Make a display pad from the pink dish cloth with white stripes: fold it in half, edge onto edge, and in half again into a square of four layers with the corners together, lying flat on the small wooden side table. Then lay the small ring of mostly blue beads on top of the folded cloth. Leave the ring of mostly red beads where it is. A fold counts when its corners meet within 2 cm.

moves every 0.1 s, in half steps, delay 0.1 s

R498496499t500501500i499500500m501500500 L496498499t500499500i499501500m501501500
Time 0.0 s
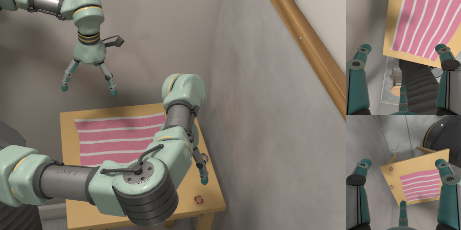C545 R519735441500600500416500555142t500418647i571541647m429541647e501671373 L458745525500600500584500445142t500582647i571459647m429459647e388683535

R497508497504502499500t500509500i492496500m508496500 L495502495t500491500i492505500m508505500
R497528495508506498500t500512500i490494500m510494500 L494510491500502500500t500488500i490506500m510506500
R498552490516510498500t500511500i491494500m509494500 L492518483500506500500t500489500i490505500m510505500
R501570485520512497500t500508499i491495499m509495499 L490526478500508500500t500492500i491505500m509505500
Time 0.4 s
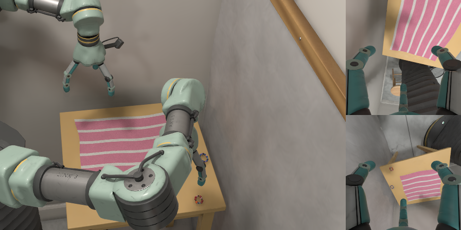C545 R519738441501600503418499557127t500428647i562536647m438536647e501673371 L458746525500600500583500445128t500572647i562464647m438464647e388683535

R500578484522512497500t500506500i491495500m509495500e510668448 L488530476500508500500t500494500i490505500m510505500
R497570488519510495500t500505500i491495500m509495500e507712469 L488526478500506500500t500495500i490506500m510506500e502516501
R495558495516510498500t500506500i490494500m510494500e500706490 L490522484500506500500t500495500i491506500m509506500e499520504
R496550493514510499500t500507500i490494500m510494500 L490518486500506498500t500493500i490506500m510506500e503518503
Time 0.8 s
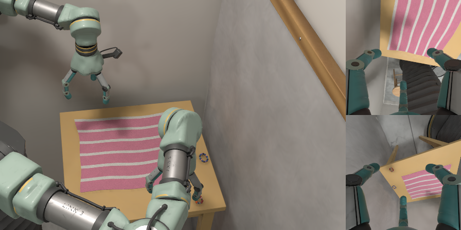C545 R520751439503599516422492562107t500436647i552530647m448530647e503701363 L457751520500600500581500441106t500564647i551470647m449470647e388686536

R496546491512510497500t500508500i490494500m510494500 L491518488t500492500i490506500m510506500
R496554493516512496500t500508500i490494500m510494500 L490522484500506500500t500492500i490506500m510506500
R498576500524516496500t500508500i490494500m510494500 L488534474500508500500t500492500i490506500m510506500
R501592512528520497500t500508500i490494500m510494500 L486542468500512500500t500492500i489506500m511506500
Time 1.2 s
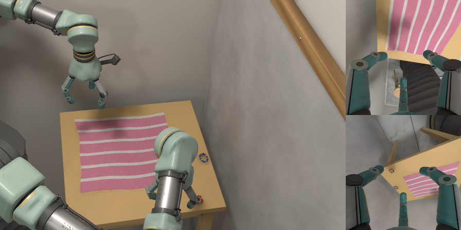C545 R520761439505597525426487566082t500445647i540523647m460523647e499725361 L455755518500600500579500438082t500555647i540477647m460477647e387689537

R501588531522526499500t500508500i489494500m511494500 L486546468500512500500t500491500i489506500m511506500
R502566549512530499500t500511500i490495500m510495500e486562528 L488542474500510500500t500489500i490505500m510505500
R501544564501536504500t500512500i495497500m505497500e522514546 L488536478500508500500t500488500i495503500m505503500
R501528572494538508500t500512500i496498500m504498500e544490563 L489532482500506500500t500488500i497502500m503502500
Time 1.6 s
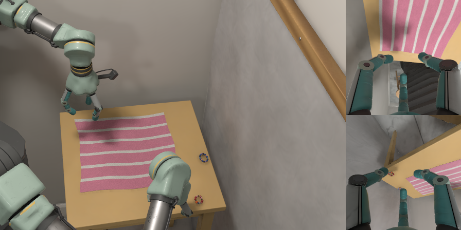C545 R521776445511593536437478575057t500457647i528517647m472517647e491745362 L454764513500600500574500433056t500543647i528484647m472484647e388694537

R503516582490538511500t500506499i497498499m503498499e552486588 L491528482500506500500t500496499i497502499m503502499
R503512590490538511500t500501500i499499500m501499500e552490605 L491528482500506500500t500498500i499501500m501501500
R503506598490538511500t500503499i497498499m503498499e549488616 L491528482500506498500t500497499i497502499m503502499
R502506600490538511500t500514496i484491493m516491493e542488622 L490528484500506498500t500485496i485509494m515509494
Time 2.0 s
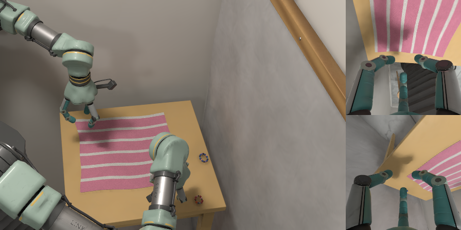C545 R522780460512595527459480589047t500465646i526515647m474515647e499743375 L452769510500600500571500430048t500536647i526485647m474485647e389697537

R503504604490538511500t500505500i501500500m499500500e536482629 L490528486500506500500t500495500i501499500m499499500
R503504606488540511500t500502500i498499499m502499499e528480631 L490528486500506500500t500493498i492504497m508504497
R505504606488540511500t500496502i509505503m491505503e522472633 L492528485500506500500t500504502i508495503m492495503
R502504602488540511500t500498501i505503502m495503502e511474631 L492526485500506500500
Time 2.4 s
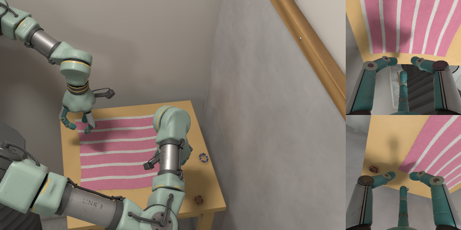C545 R523782479510598517484485597036t500471646i521512645m479512645e506740398 L451775507500600500569500427032t500527645i519489644m481489644e389701537

R502504592490540511500e504472618 L493526487500506500500
R501506582490538511500e498472610 L493524487500508500500
R501510574490536511500e492472603 L493528487
R502516576492534508500e484476605 L492534483500506500500
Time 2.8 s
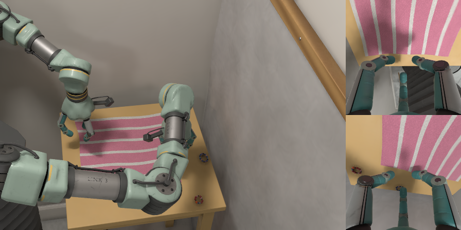C545 R524784495506600508509492599044t500470646i526515647m474515647e508734419 L450780505500600500566500425043t500530646i525485647m475485647e390705537

R501528582494530508500e472488612 L491546482
R502538584493526506500e460490617 L491554482
R501542572495522505500e458498605 L492554485500500498500
R500534549495518503500 L494542491
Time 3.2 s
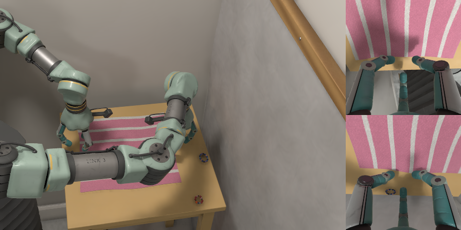C545 R524790510501600502528498596044t500470646i526515647m474515647e504731439 L449789502499600500564500423044t500530646i526485647m474485647e391710536

R497522523499512502500 L495524495
hold
hold
hold
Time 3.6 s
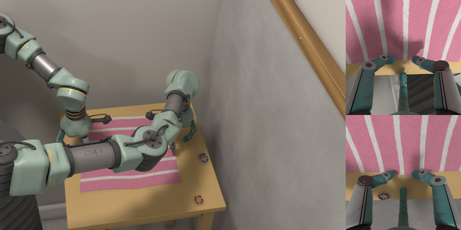C545 R524794515500600500534500594044t500470646i526515647m474515647e499731448 L449794501500600500564500423044t500530646i526485647m474485647e391714535

R498496499
hold
hold
L496496499
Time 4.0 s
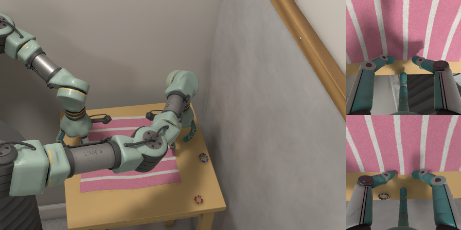C545 R525794515500600500534500594044t500470646i526515647m474515647e499731448 L449794501500600500564500423044t500530646i526485647m474485647e391714535

L496494499
hold
hold
hold
R495506503 L495508503500498500500
